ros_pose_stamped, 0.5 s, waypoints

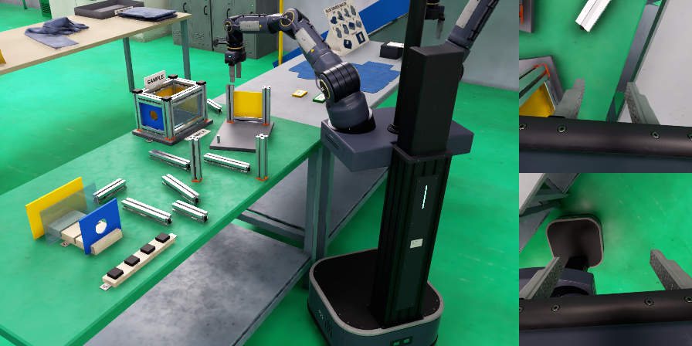R 333 -296 351, 0 0 -100, 0 -100 0, 110. L 634 413 159, 0 0 -100, 77 -64 0, 52. Base. Camera -1457 961 888, 83 -26 -49, -30 -95 0
right_pose: {position: {x: 0.3331, y: -0.2958, z: 0.3509}, orientation: {x: -1.000, y: 0.000, z: 0.001, w: 0.000}}
right_gripper: {position: 0.1100}
left_pose: {position: {x: 0.6342, y: 0.4135, z: 0.1593}, orientation: {x: -0.906, y: -0.424, z: -0.001, w: 0.002}}
left_gripper: {position: 0.0516}
base: {forward: 0.0000, left: 0.0000, turn_left: 0.000}

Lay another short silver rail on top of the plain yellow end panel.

right_pose: {position: {x: 0.3332, y: -0.2954, z: 0.3510}, orientation: {x: -1.000, y: 0.000, z: 0.001, w: 0.000}}
left_pose: {position: {x: 0.6756, y: 0.4993, z: 0.0762}, orientation: {x: -0.979, y: -0.154, z: -0.131, w: 0.022}}
base: {forward: 0.0001, left: 0.0000, turn_left: 0.000}
